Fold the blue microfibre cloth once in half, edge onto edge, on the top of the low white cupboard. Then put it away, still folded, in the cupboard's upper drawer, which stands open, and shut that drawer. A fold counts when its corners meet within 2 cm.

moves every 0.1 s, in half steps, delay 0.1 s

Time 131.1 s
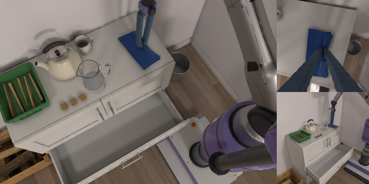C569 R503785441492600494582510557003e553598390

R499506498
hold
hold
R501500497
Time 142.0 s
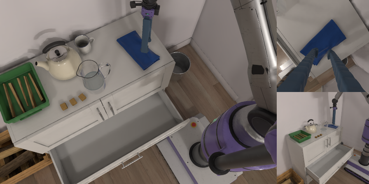C569 R509776431499600499516501599048e554587379

R504498480500470500500
R503498482500468500500
R505498482500468500500
R504496480500468500500
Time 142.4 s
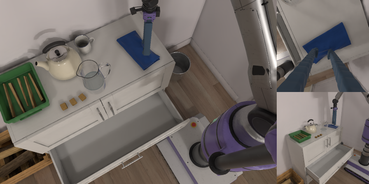C569 R510777428499600499495501600048e553586378

R505496482500470500500
R504498480500470500500
R505500477500468500500
R506498479500468500500
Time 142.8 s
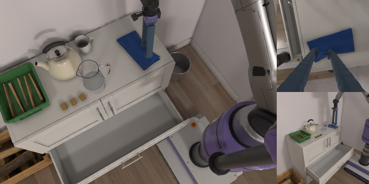C569 R510777424500600499472501596048e553585376

R505498482500470500500
R505498482500470500500
R503496482502472499500
R502496485502476499500
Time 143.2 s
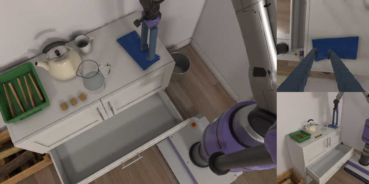C569 R511778419500600500449500586048e553583373

R502496485500480500500
R503498489500484500500
R502496493500490500500
R501496496500494500500
